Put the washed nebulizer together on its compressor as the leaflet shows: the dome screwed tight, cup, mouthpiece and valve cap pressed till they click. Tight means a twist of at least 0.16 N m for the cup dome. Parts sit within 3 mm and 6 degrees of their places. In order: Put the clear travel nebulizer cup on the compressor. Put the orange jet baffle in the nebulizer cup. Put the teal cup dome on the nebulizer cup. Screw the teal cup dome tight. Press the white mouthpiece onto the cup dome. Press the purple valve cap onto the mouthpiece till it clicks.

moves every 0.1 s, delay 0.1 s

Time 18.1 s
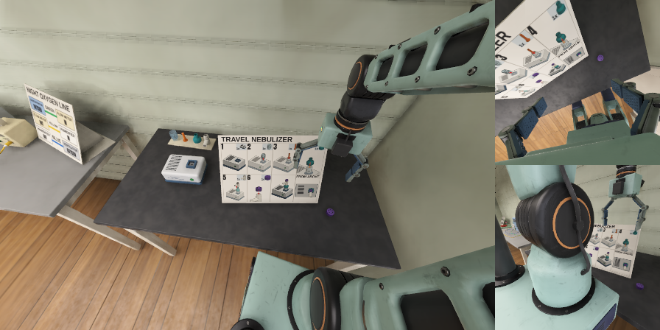C551 R557606330501600501595499467138e543496250

hold
B500502502
B500508509
B499516517
B498524525
B498528530
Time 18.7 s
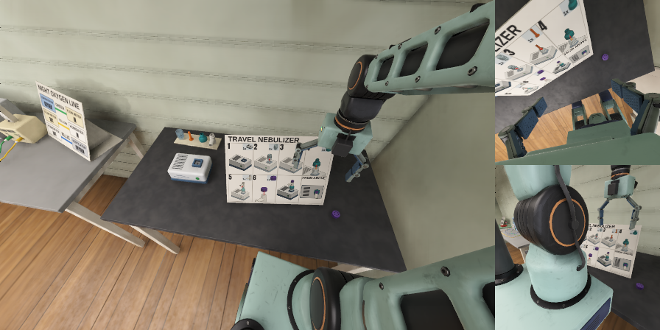C551 R556606330501600501595500467138e544496250

B498531533
B497531533
B497529531
B498524527
B499518520
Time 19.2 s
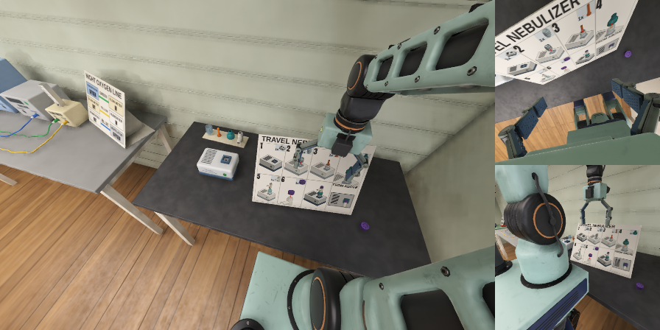C551 R557606330501600501595499467138e545496250

B499511512
hold
B500502500
B501504499
B501509499
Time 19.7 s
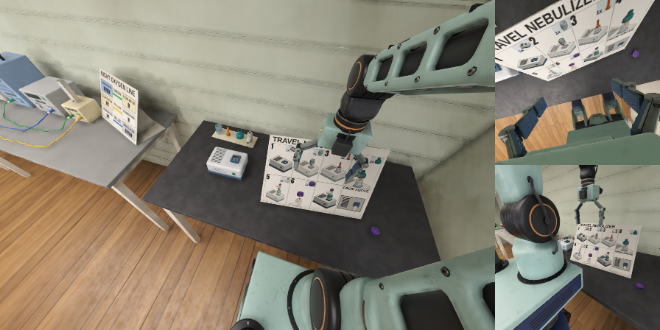C551 R556606330501600501595499467138e543496250

B500512500
B500516500
B500519500
B501522500
B501524500
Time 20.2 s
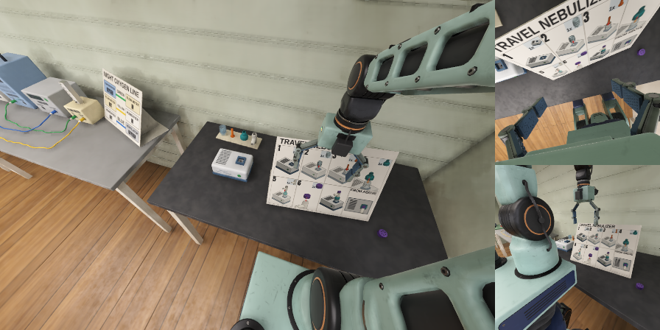C551 R557606330501600501595499467138e543496250

B501526500
B501528500
B501531500
B501533500
B501534500
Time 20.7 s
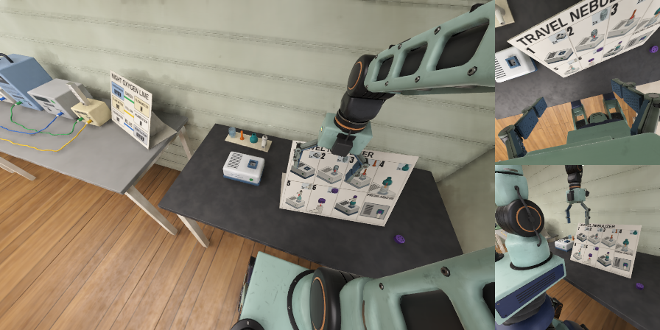C551 R557606330501600501595499467138e543496250

B501535500
B501537500
B501538500
B501539500
B501539500
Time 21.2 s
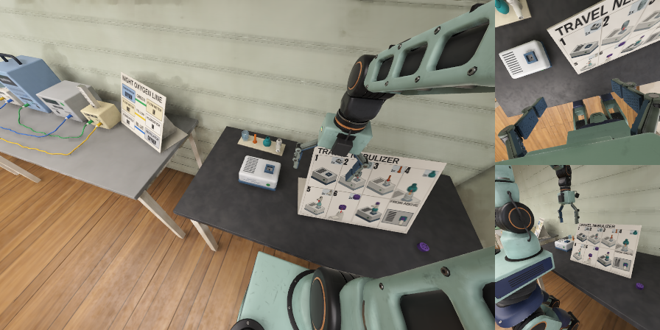C551 R557606330501600501595499467138e543496250

B501539500
B501539500
B501539500
B501537500
B501536500
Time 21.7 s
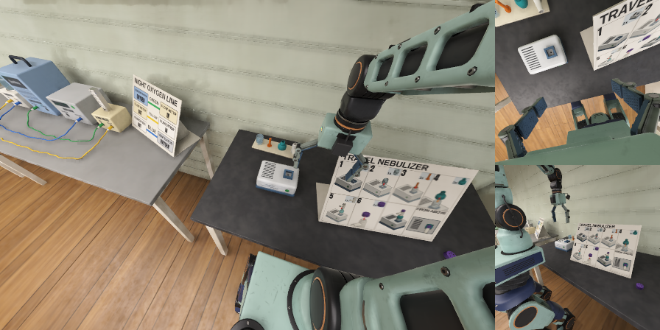C551 R557606330501600501595499467138e545496249

B501536500
B501534500
B501532500
B501530500
B501528500
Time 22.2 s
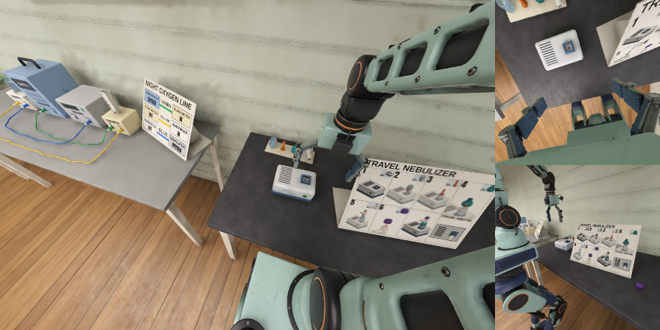C551 R557606330501600501595499467138e545496250

B501526500
B501524500
B500521500
B500517500
B500514500
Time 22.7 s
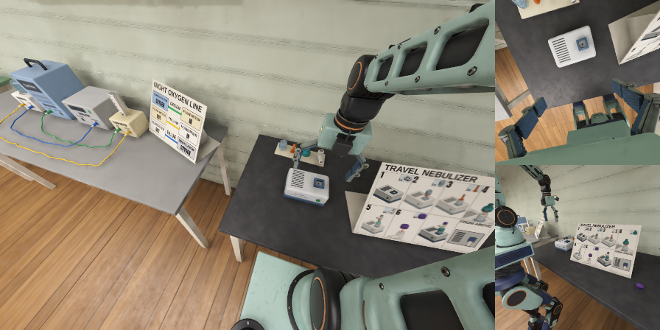C551 R557606330501600501595499467138e543496250

B501511500
B501508500
B500505500
hold
hold
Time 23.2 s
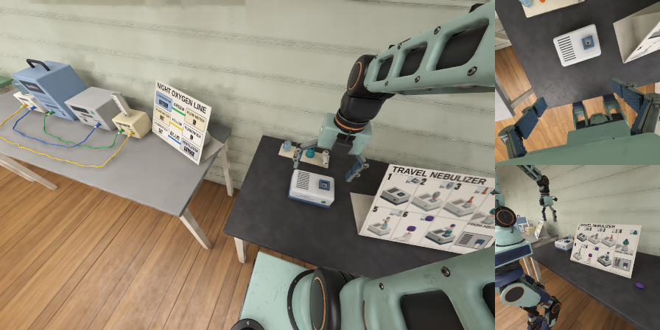C551 R557606330501600501595499467138e543496250

hold
hold
hold
R500502506500499500497
R500505512500498500492
R499507519500497500500
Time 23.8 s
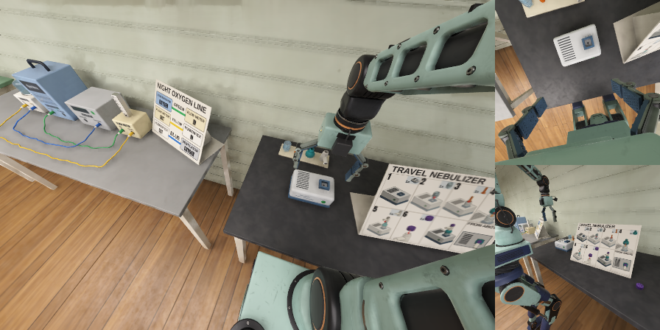C551 R557606332501600501595499468133e544496253

R499509525500496500491
R499511533500494500500
R499513538500493500488
R498514540501493500500
R498515539501494500488
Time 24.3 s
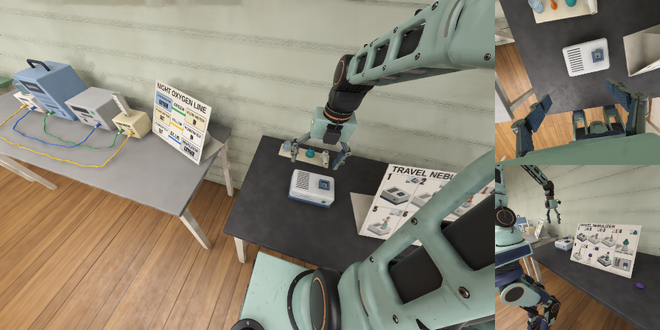C551 R556611346501600500597499477116e546498268

R499515539501494500500
R498515540501493500488
R498514539501493500500
R499513540501493500489
R499513539501493500500
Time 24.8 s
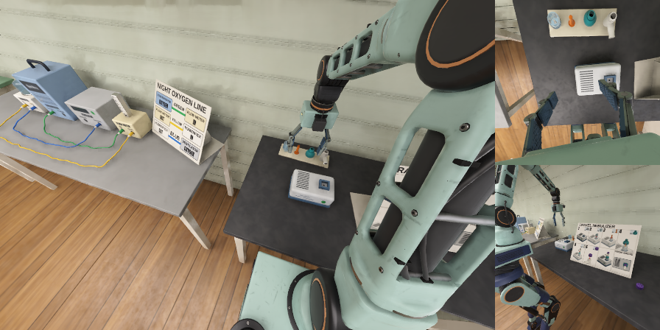C551 R554620367501600500599499489096e549506290

R498513539501493500489
R498513539502494500500
R499514540502494500489
R499514540501493500500
R499514540501493500491
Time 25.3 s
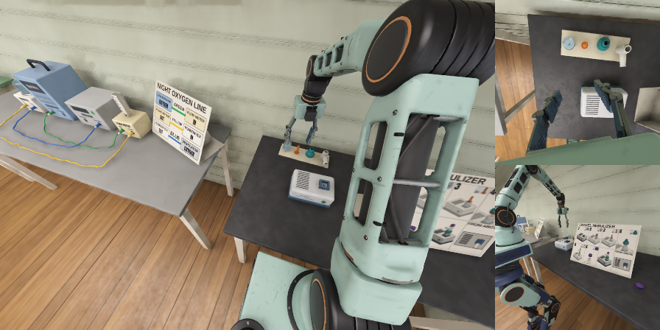C551 R553627389500600500600500502073e551518308

R499514540501493500500
R499516539501494500500
R498522535501494499500
R498527528501493499500
R499528519501494500500
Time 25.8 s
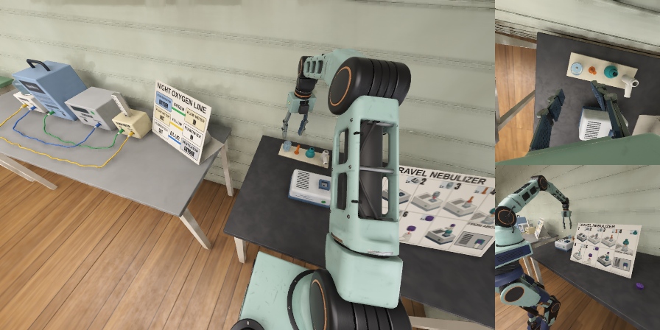C551 R552637411501600500599499516064e551543327

R501526512502495500500
R501520507502497500500
R500514504501498500500
R500508501
hold
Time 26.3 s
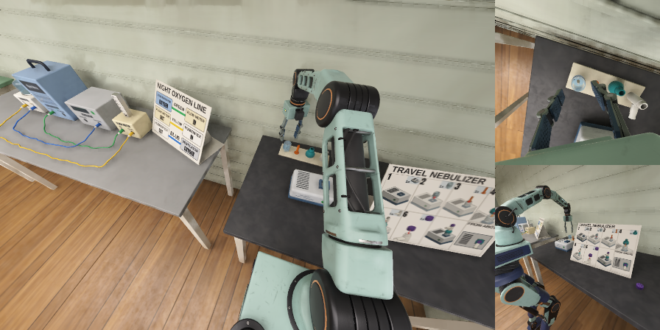C551 R552648416501600501597499522064e552550331

R500499500
hold
hold
R500503500
R501507501
R502511501
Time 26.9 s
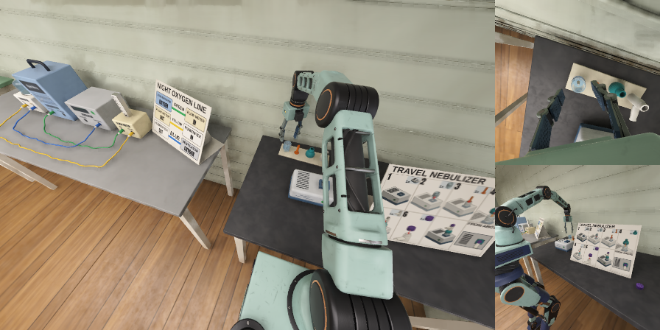C551 R552649416501600501597499523064e552550331

R502514501
R502518500
R502520500
R501518500
R501516500
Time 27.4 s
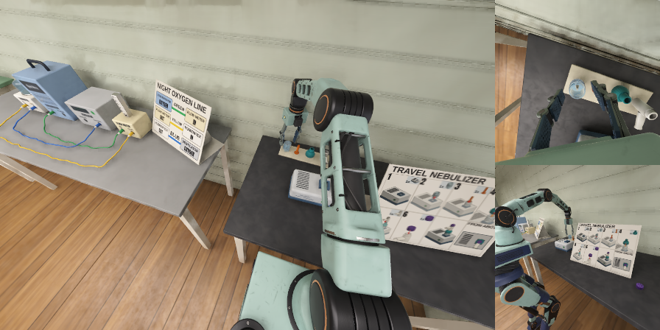C551 R553659416500600501597499523064e552556333

R500512501
R500508500
R500504500
R500501500
hold
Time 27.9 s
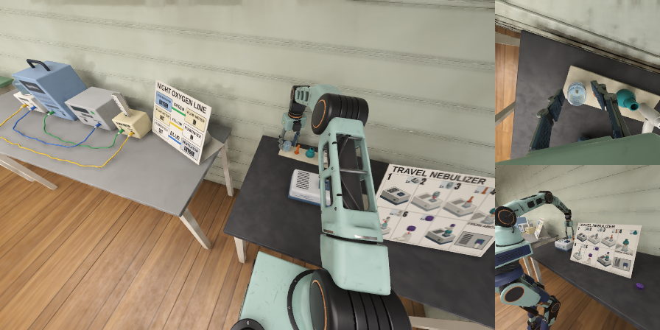C551 R553663416501600501597499523064e552558334

R500499500500499500460
R500500500500499501460
R500500500500500501460
R500500500500500500460
R499500500500500500460
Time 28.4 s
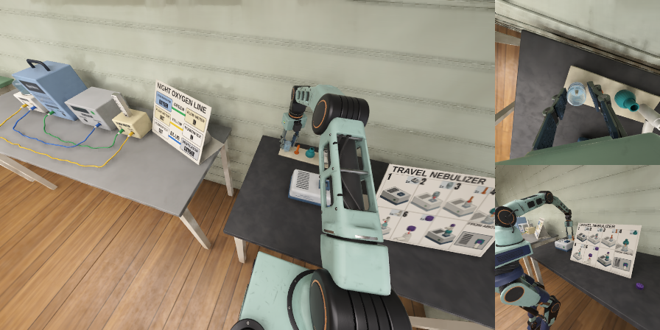C551 R553663417500600501597500523042e553558334

R500500500500500500490
R500500500500500500490
R500500500500500500490
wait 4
R500494500
R500488500
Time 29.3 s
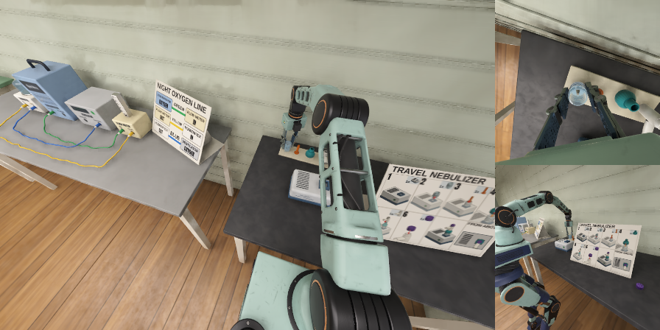C551 R553663417500600501597500523038e553558334

R500481500
R500477500
R500469500
R499464499500501500500
R500463496500503500500
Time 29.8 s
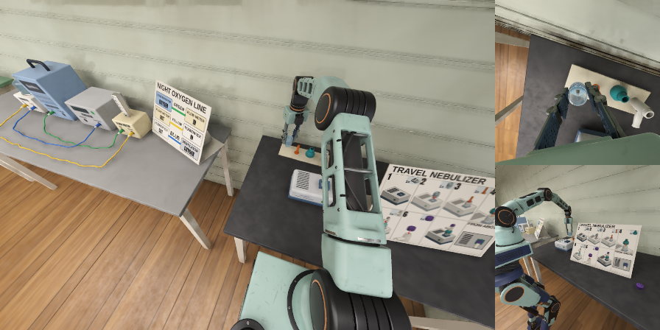C551 R553652416500600501597500523038e552552332

R503465491500504500500
R508471482499504500500
R512478474499505500500
R514487468499505500500
R515494465499504500500
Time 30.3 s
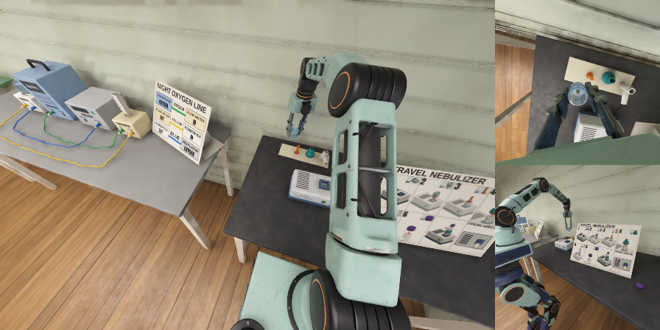C551 R557635408500600502599500515038e554533321

R515497465499504500500
R515496466500505500500
R515495465500505500500
R515496465499504500500
R515497465499504500500
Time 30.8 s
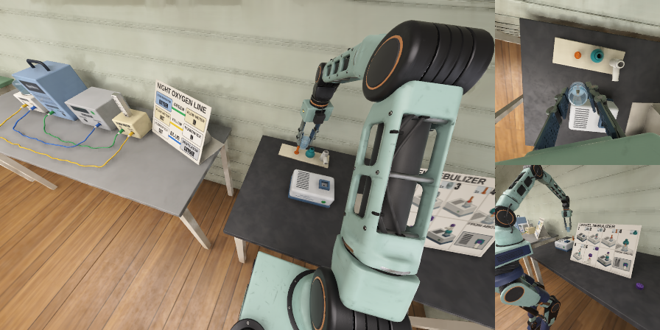C551 R564633391500600502600499508038e557521310

R515497465499505500500
R514496465499505500500
R514496466499504500500
R515497466499504500500
R515497465499504500500
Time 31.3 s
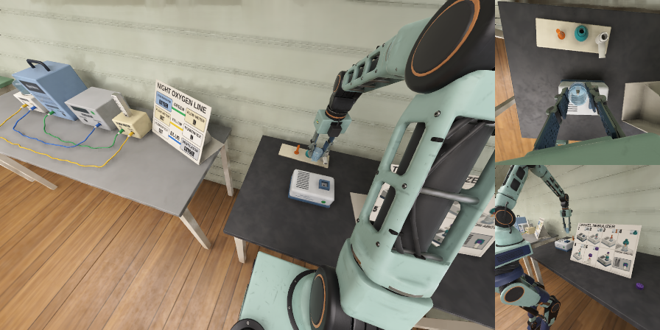C551 R572631372500600502600500499038e558511297

R515498465499504500500
R514500466499504500500
R512505472
R508510479
R505512488
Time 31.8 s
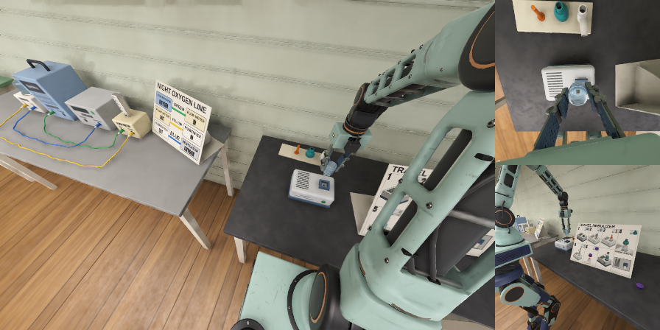C551 R580631354500600501600500493038e558505286

R502511494
R501507498
hold
hold
hold
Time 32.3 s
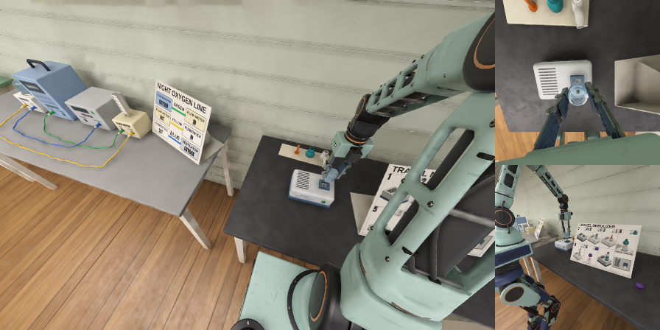C551 R582635350501600501600499493038e560506286

hold
R499501500
R499502500
R500503500
R500504501
R500504500
R499505500
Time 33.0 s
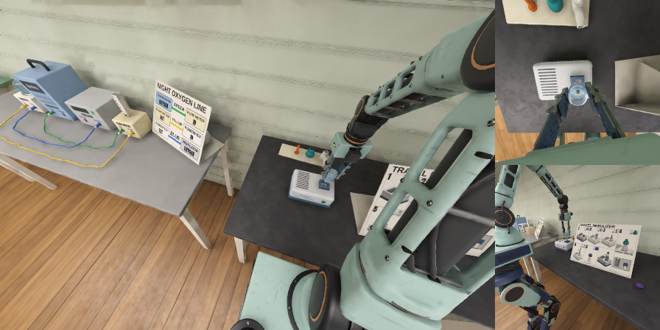C551 R582637350501600501600499493038e560506287

R499505500501500500500
R500505500
R500505500
R500505500
R500505500
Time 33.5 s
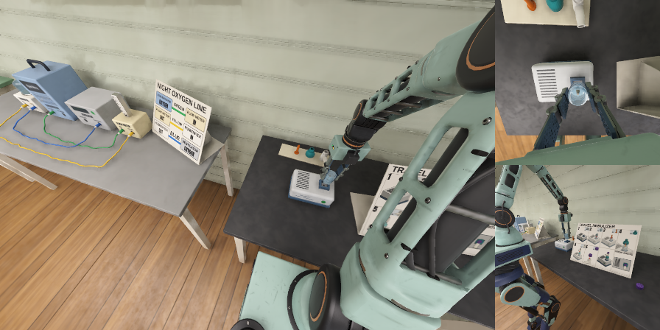C551 R582639351501600502600500493038e560507288

R500505500
R500505500
R500505500
R500505500
R500505500
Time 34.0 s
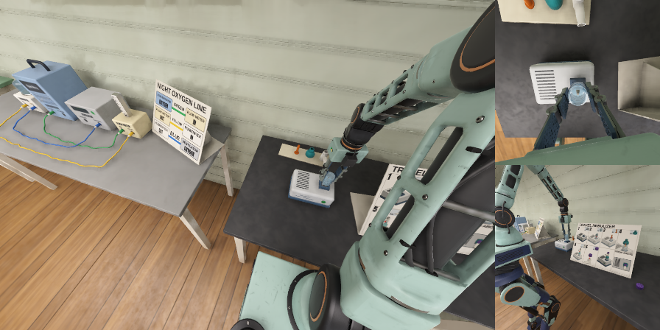C551 R582642351501600502600500493038e561508290

R500505500
R500505501
R500505501
R500505500
R500504500
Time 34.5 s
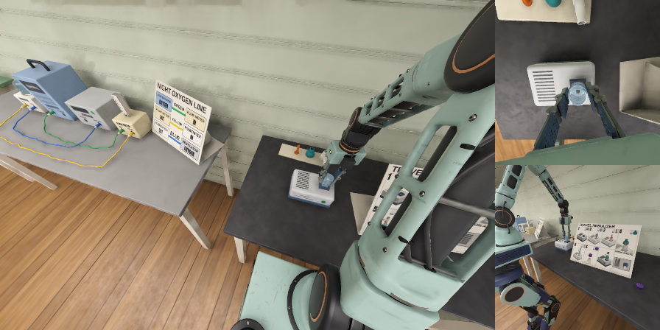C551 R581645351500600501600500493038e562509292

R500503500
R500503500
R500503501500500499500
hold
R500500501500500500500
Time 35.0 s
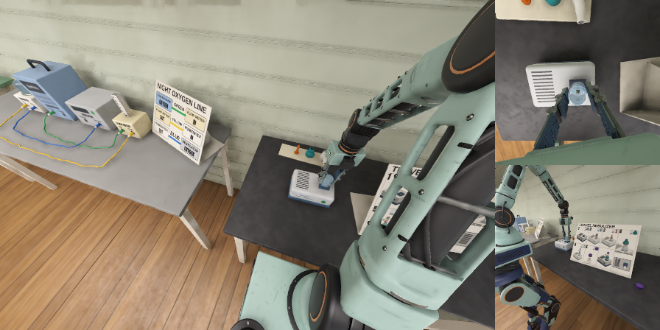C551 R582646351500600501600500493038e562509293

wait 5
R500501501
R500502501500500499500
R500503501
hold
R500504501
hold
hold
R500503501
R500501501
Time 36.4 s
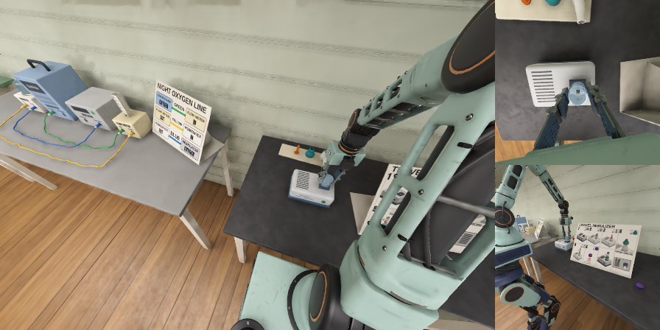C551 R582646351500600501600500493038e562509293

R500500501
hold
R500499500
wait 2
R500499500500500499518
hold
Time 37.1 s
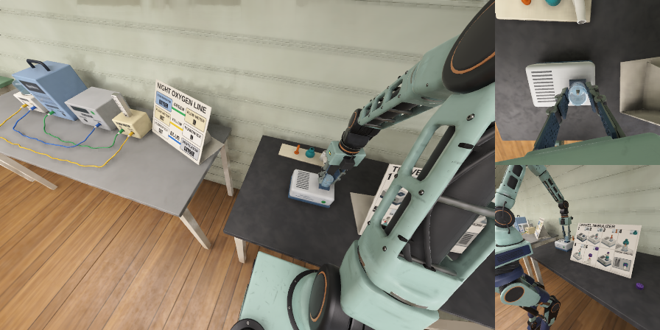C551 R581646350501600501600500493039e562509292

R500500500
R500501500
hold
hold
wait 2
R500494500
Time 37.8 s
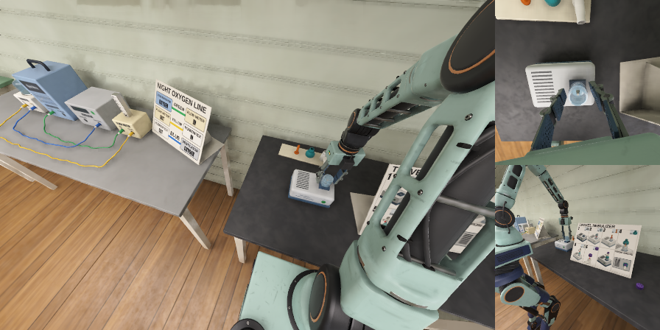C551 R582646351501600501600499493056e562509292

R500487500
R499480499
R499475501
R497470507
R495470516
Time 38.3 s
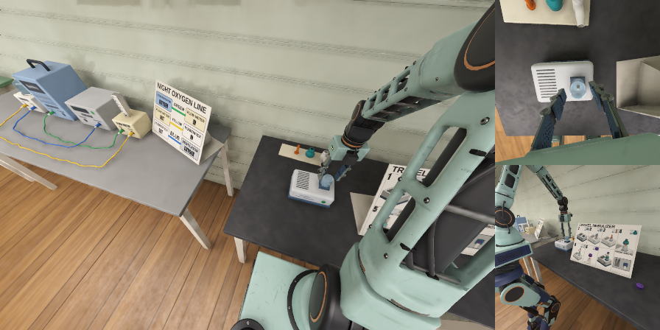C551 R581638351501600502600499493056e559506287

R493480528
R492493538500499501495
R491503541
R491506541500500500492
R490505541
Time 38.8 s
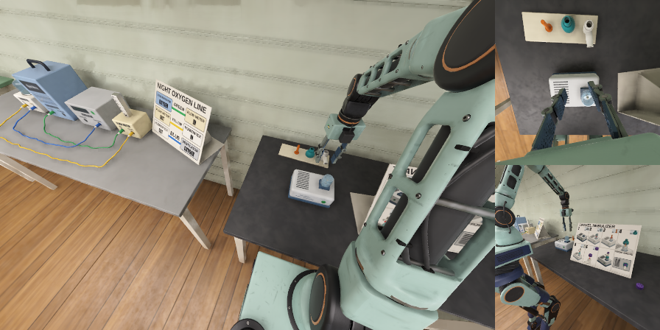C551 R577630368501600501600500494049e559511297

R490505541500500500494
R491505540
R491506541501500500494
R490505540
R490505540501500500494
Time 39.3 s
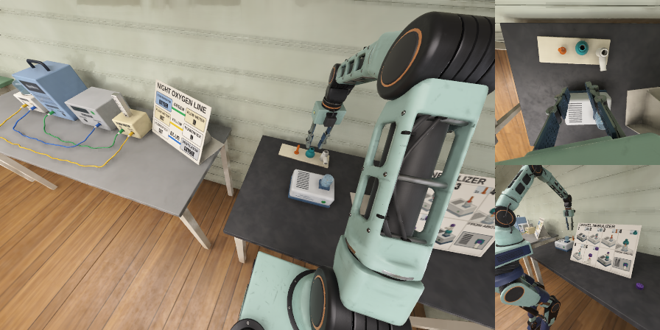C551 R572632388501600500600499494036e559521310

R490506540
R491510538
R492519531
R494529524
R497531514
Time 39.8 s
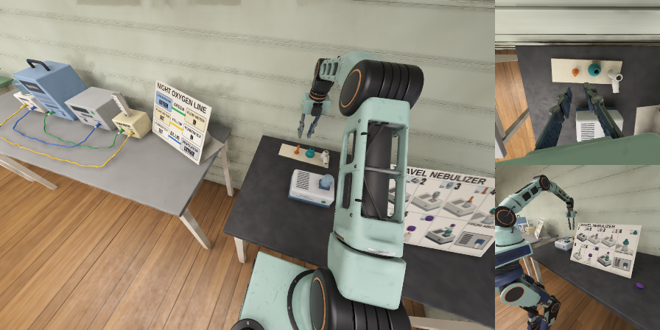C551 R567637409501600500600499494030e557539324

R500529505
R501521501
R501516499
R501508500
hold
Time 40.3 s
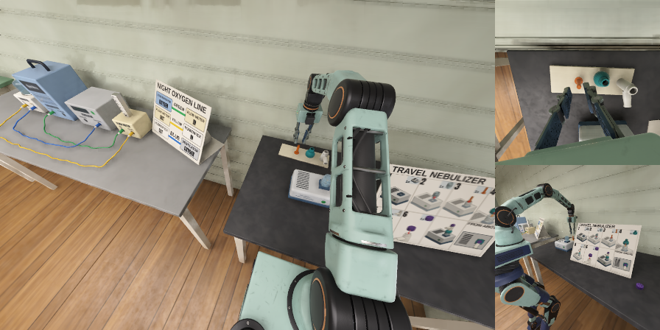C551 R566651412501600501600499494030e557548329

hold
hold
R500502500
R501504500
R501506500
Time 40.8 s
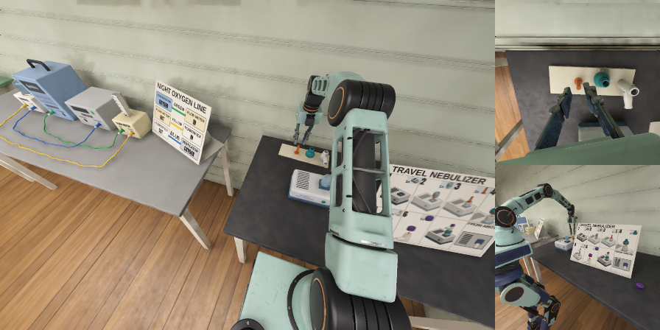C551 R566652412501600501600499494030e557548329

R501508500
R501510500
R501512500
R501511500
R501509500
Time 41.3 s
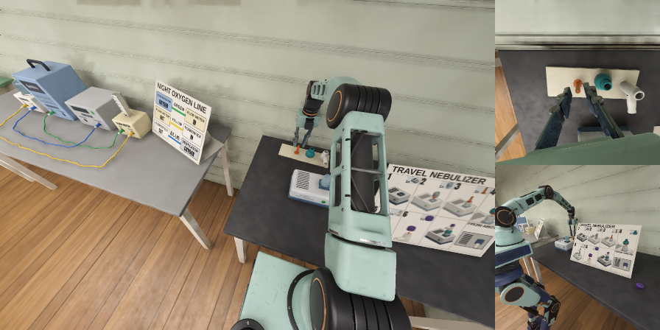C551 R567657412501600501600499494030e557551330

R500507500
R500505500
hold
hold
R500500500500500500470
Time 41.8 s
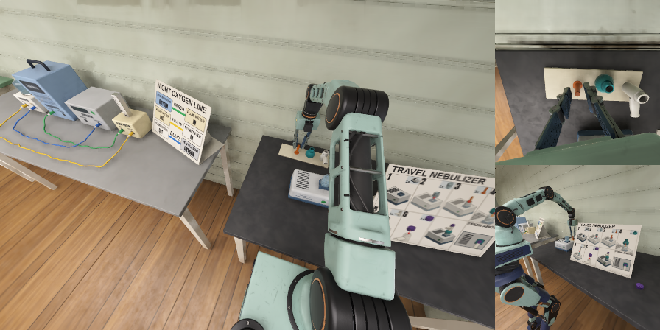C551 R567660412501600501600499494030e558552331

hold
hold
hold
hold
hold
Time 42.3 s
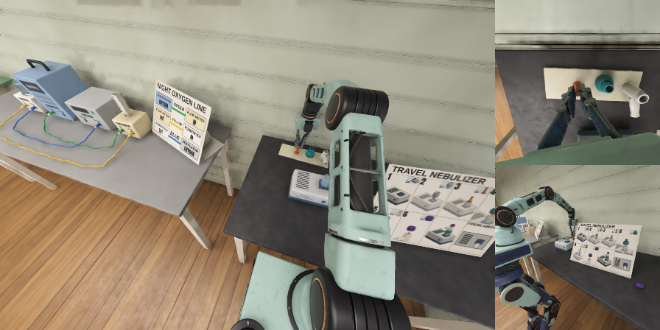C551 R567660412501600501600499494011e558552331

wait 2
R500494500
R500488500
R499481500
R499476500
R500469500
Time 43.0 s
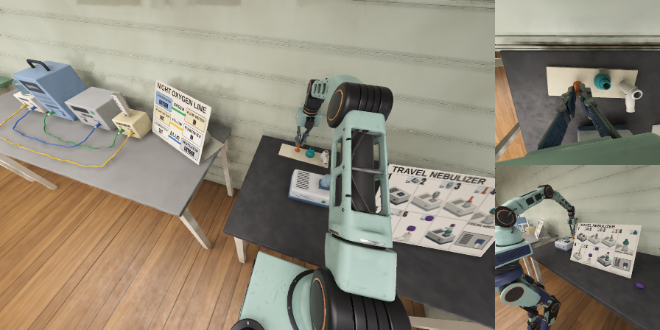C551 R567654412501600501600499494011e557550330

R501465498
R502463494
R503465489
R505470480
R506476472
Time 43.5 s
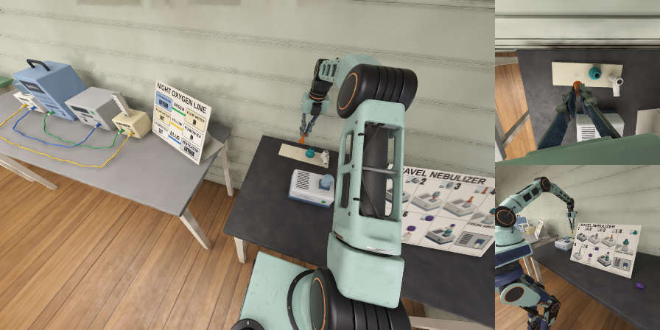C551 R568634407501600502600499494011e557536322

R507482467
R508487464
R508491464
R508491464
R508491464
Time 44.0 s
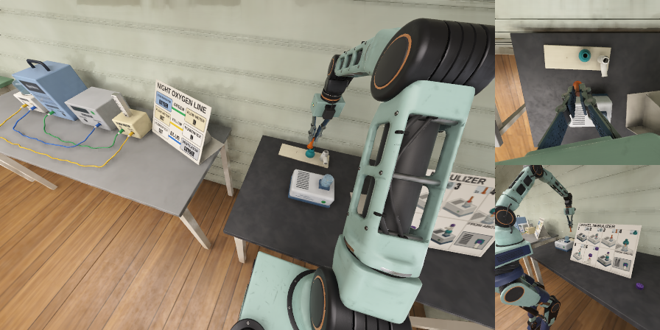C551 R573627388501600502600499494011e558519307

R508491464
R508491464
R508490464
R509490463
R509491464
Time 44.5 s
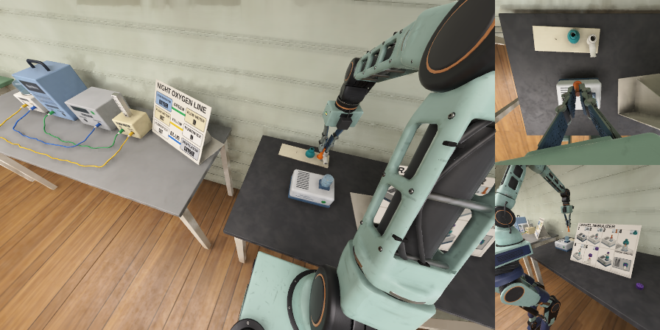C551 R577621369501600502600499494011e558508291

R508493464
R507495465
R507500470
R506506478
R504510487
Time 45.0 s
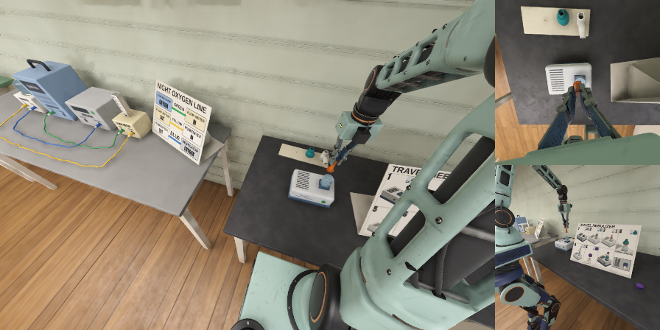C551 R581620352501600502600500494011e556502280

R501511494
R500507498
hold
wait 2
R500501500
R500502501
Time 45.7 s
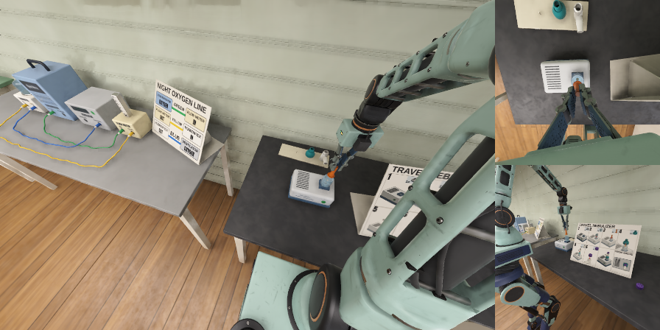C551 R582623350501600501600499494011e557502280

R500503501
R500504501
R500505500
R500505500
R500505500
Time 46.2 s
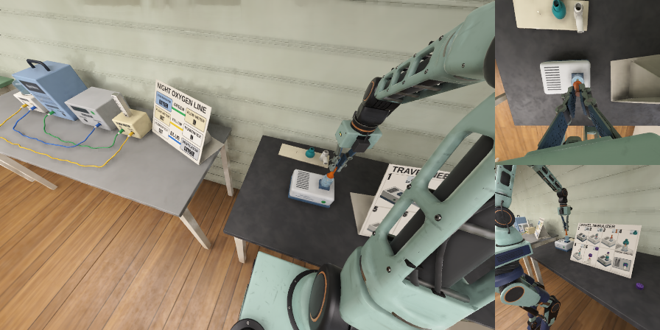C551 R582625350501600501600499494011e557503281

R500505501
R500505501
R500505500
R500506500
R500506500
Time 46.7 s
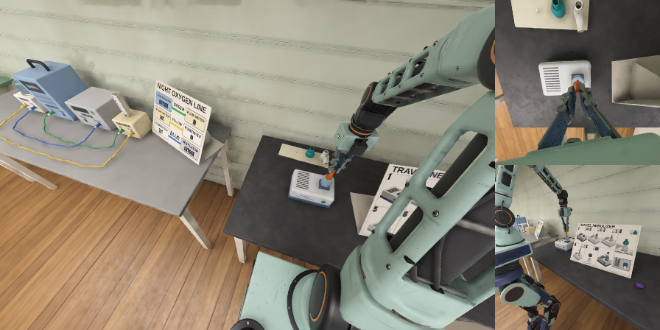C551 R582628351501600501600499494011e558504283

R500506500
R500505500
R500505500
R500505500
R500505500
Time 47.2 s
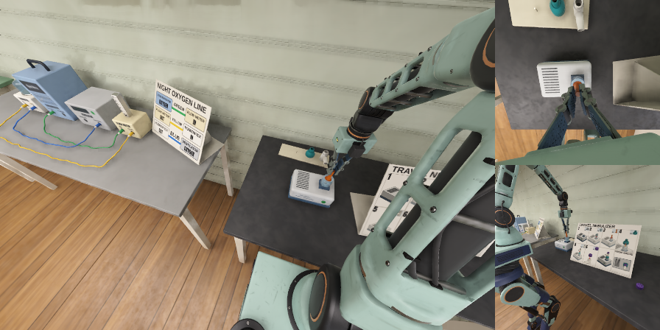C551 R582631351501600501600499494011e558505284

R500505500
R500506500
R500506500
R500505500
R500505500
